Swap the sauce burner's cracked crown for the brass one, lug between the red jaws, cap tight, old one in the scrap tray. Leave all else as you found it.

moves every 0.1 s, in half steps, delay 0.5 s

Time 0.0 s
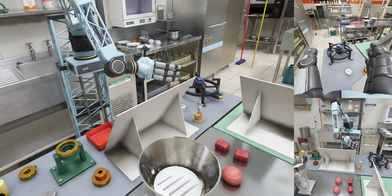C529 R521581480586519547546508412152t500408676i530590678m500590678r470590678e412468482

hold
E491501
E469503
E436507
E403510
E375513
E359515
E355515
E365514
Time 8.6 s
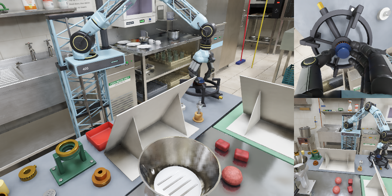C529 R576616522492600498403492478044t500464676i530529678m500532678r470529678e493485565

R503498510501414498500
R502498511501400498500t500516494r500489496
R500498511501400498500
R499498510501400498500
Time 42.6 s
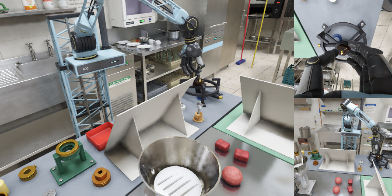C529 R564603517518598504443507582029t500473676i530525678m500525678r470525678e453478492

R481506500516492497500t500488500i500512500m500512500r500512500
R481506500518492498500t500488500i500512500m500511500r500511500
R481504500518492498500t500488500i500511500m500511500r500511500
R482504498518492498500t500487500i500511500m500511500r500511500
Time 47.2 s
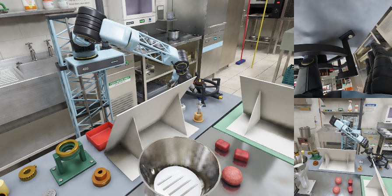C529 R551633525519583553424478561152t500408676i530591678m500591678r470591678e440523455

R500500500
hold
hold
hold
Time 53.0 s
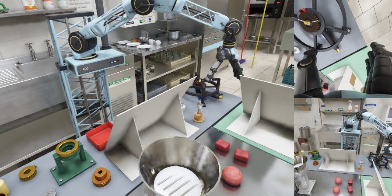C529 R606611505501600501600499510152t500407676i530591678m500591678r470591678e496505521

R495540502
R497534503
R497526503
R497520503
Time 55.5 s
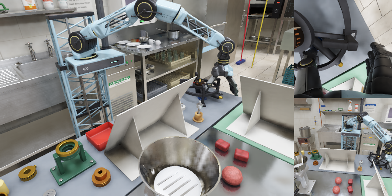C529 R602634508501600500600499502152t500407676i530591678m500591678r470591678e499512521

R498506499
R498500499t500501501
hold
R500500500
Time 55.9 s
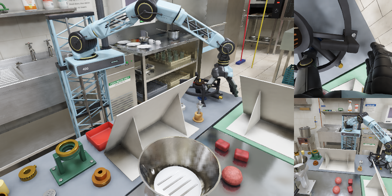C529 R602635508501600500600499502152t500407675i530591678m500591678r470591678e500513521

hold
hold
hold
R498502499
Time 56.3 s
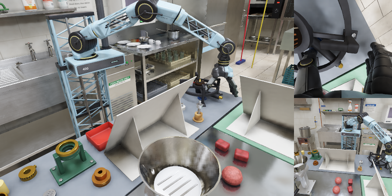C529 R602635508500600500600500502152t500407676i530591678m500591678r470591678e500513521

R499504497
R499506496
R499506491
R500504489
R501504485499498496500t500501500
R502504488496494492500
R505502491494492492500
R508500496493490491500
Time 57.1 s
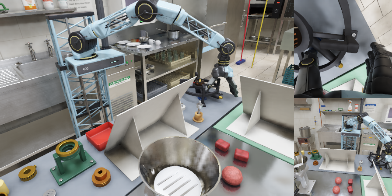C529 R602635507500600500600500502152t500407676i530591678m500591678r470591678e500513521

R509498499492488493500
R509498499492486493500
R506502500492488493500t500499500
R506504500493492495500
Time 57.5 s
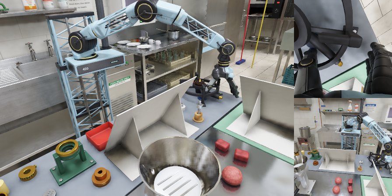C529 R603636505502600499600498504152t500407676i530591678m500591678r470591678e500513520

R506504500495494496500
R504504499497496497500
hold
hold
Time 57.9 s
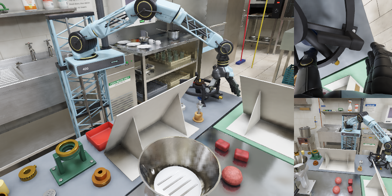C529 R605636504507600494599493514152t500408676i530591678m500591678r470591678e499511521

hold
R499496497499508496500
R496490492501516492500
R496486488505520487500
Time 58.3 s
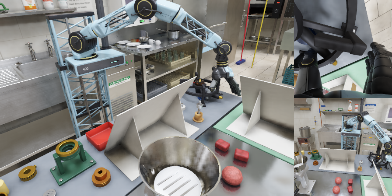C529 R606637504510599491598491518152t500407676i530591678m500591678r470591678e499510522

R495486483507522486500
R494488481509524486500
R494486481512526485500
R492488480514528484500
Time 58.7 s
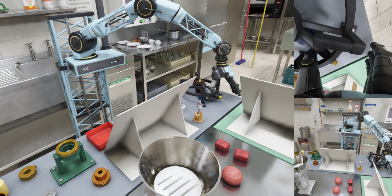C529 R606636504512599490598489514152t500407676i530591678m500591678r470591678e499509523

R491490478514530484500
R489492477516530485500
R487494478520528486500
R487494478519524488500
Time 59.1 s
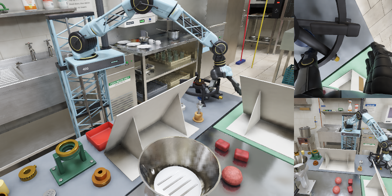C529 R605634501520598493598479496152t500407676i530591678m500591678r470591678e495504521

R488496481519522490500
R490502486520518492500
R492504487519516494500
R493502489512508496500
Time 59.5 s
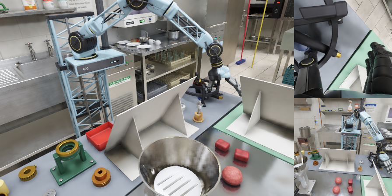C529 R604632496531595498591470472152t500407676i530591678m500591678r470591678e490499516

hold
hold
R500502500500500500500
hold
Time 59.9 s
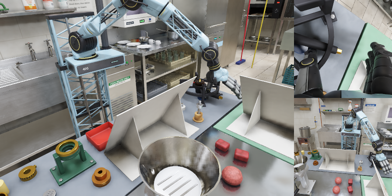C529 R601631493537593506583470453152t500407676i530591678m500591678r470591678e485498507

R497502501503502503500
R495506502504502508500
R496510505500502513500
R497510508494502517500
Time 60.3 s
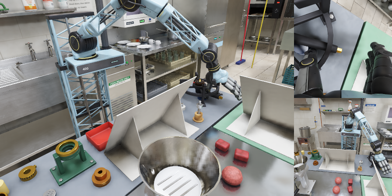C529 R601631492538592508582470451152t500407676i530591678m500591678r470591678e483499503

R497510509491500520500
R497510508490500522500
R495510507490502522500t500497498
R495508507488502521500
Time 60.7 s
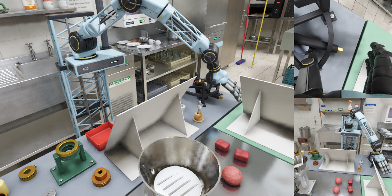C529 R600633492535593509582474449152t500408676i530591678m500591678r470591678e483500503

R495508507486502521500
R495508507486502521500t500497498
R495508507484502520500
R495508509484502520500
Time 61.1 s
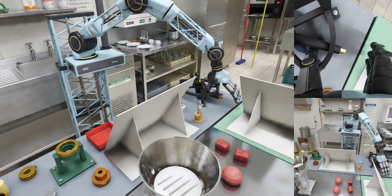C529 R599635493521598503585483450152t500409677i530591678m500591678r470591678e490502512

R494510511486502521500
R494510511488502517500t500495498
R502496501505500491500t500493498
hold
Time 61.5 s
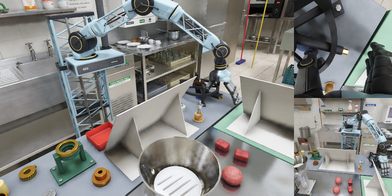C529 R598636494507600494586491450152t500409676i530591678m500591678r470591678e497506521

Rt500493497
Rt500496498
hold
hold
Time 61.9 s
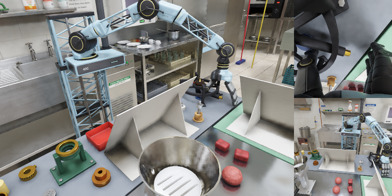C529 R597638495495599486587497451152t500411677i530591678m500591678r470591678e503512529

R505500504503502499500
R509498499504502499500
R510490495506502496500t500497498
R508476494503502491500t500499499
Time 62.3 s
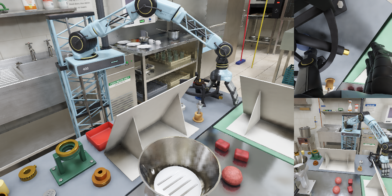C529 R598637494501599490587494452152t500407676i530591678m500591678r470591678e500509525

R505458491504502484500t500502501
R501444490503502480500t500503502
R499434491501500479500
R497428497500500481500t500502501
